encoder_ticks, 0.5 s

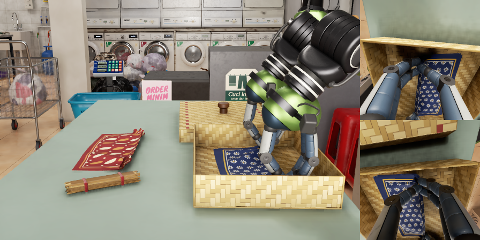R joints -52 16 88 -39 -90 -111, 450 128 830, 2 -1 -100, -93 37 -2, 0, tips 0 -4 146, 12 4 148, -12 4 147. L joints 18 3 105 26 -75 140, 524 318 831, 2 -1 -100, 93 -37 2, 0, tips 0 3 145, 12 -7 147, -12 -5 147. Torso joints 618. Base. Camera 891 827 1088, -33 -91 -25, -94 34 -1
1460,2227,3047,1601,1027,783,0,0,-4,146,12,4,148,-12,4,147,2257,2079,3240,2343,1190,3646,0,0,3,145,12,-7,147,-12,-5,147,618,0,0,2048

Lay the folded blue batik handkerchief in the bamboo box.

1457,2224,3046,1615,1026,789,22,0,-21,145,12,20,146,-12,20,146,2260,2073,3240,2337,1184,3643,22,0,21,145,12,-20,147,-12,-19,146,618,0,0,2048
